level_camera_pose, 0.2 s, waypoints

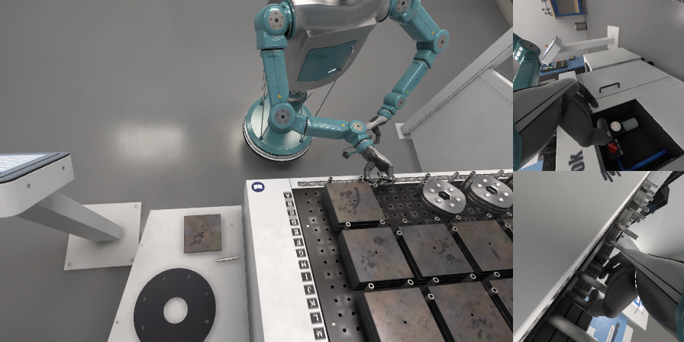R 509 872 310, -26 -11 -96, 96 -10 -25, 15, tips 17 25 106, 17 68 107, 6 44 74. L 623 1101 581, 10 58 -81, 99 0 13, 15, tips 17 -26 106, 17 -68 108, 6 -44 74. Base. Camera 1217, 9 92 37, 99 -10 0
R627718328474489404596490475015t500500500i500500500m500500500 L656775395510558419599500513015t500500500i500500500m500500500 B500500500

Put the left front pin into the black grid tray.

R627713329474489404596490475015 L656775395510558419599500513016t500501500i500501500m500500499
